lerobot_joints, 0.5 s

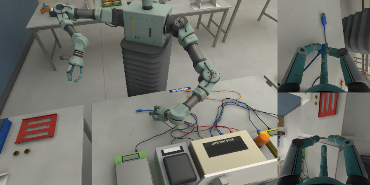R joints -64 110 45 135 47 -67 -73, 502 -334 224, 74 0 -67, -67 0 -74, 27, tips 0 -21 146, 19 11 147, -18 11 147. L joints 61 46 -79 74 149 -99 106, 442 216 59, -39 -59 -71, -39 -59 71, 7, tips 0 5 144, 14 -6 145, -14 -6 146. Torso joints 437. Base. Camera 1026 374 934, -60 -28 -75, -38 92 -4
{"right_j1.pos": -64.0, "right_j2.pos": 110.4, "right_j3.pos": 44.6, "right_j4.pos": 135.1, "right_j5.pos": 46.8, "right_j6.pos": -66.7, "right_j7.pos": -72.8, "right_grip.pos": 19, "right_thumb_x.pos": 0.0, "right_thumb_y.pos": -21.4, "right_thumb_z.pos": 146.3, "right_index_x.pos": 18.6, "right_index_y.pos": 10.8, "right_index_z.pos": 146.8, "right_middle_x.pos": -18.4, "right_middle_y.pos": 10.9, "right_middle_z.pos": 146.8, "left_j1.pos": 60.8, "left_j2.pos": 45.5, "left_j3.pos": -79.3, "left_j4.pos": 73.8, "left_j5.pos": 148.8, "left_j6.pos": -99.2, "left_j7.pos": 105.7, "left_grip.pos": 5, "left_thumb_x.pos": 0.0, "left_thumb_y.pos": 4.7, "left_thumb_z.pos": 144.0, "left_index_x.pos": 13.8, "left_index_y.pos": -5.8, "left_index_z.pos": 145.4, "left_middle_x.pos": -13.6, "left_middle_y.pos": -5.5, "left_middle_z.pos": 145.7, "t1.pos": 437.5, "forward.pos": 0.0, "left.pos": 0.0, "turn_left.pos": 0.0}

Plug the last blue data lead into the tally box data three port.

{"right_j1.pos": -64.0, "right_j2.pos": 110.4, "right_j3.pos": 44.6, "right_j4.pos": 135.1, "right_j5.pos": 46.8, "right_j6.pos": -66.7, "right_j7.pos": -72.8, "right_grip.pos": 19, "right_thumb_x.pos": 0.0, "right_thumb_y.pos": -21.4, "right_thumb_z.pos": 146.3, "right_index_x.pos": 18.6, "right_index_y.pos": 10.8, "right_index_z.pos": 146.8, "right_middle_x.pos": -18.4, "right_middle_y.pos": 10.9, "right_middle_z.pos": 146.8, "left_j1.pos": 63.0, "left_j2.pos": 45.5, "left_j3.pos": -80.3, "left_j4.pos": 76.6, "left_j5.pos": 145.7, "left_j6.pos": -99.8, "left_j7.pos": 107.2, "left_grip.pos": 0, "left_thumb_x.pos": 0.0, "left_thumb_y.pos": -3.8, "left_thumb_z.pos": 139.5, "left_index_x.pos": -9.3, "left_index_y.pos": 3.2, "left_index_z.pos": 131.4, "left_middle_x.pos": 9.0, "left_middle_y.pos": 2.9, "left_middle_z.pos": 132.2, "t1.pos": 437.5, "forward.pos": 0.0, "left.pos": 0.0, "turn_left.pos": 0.0}
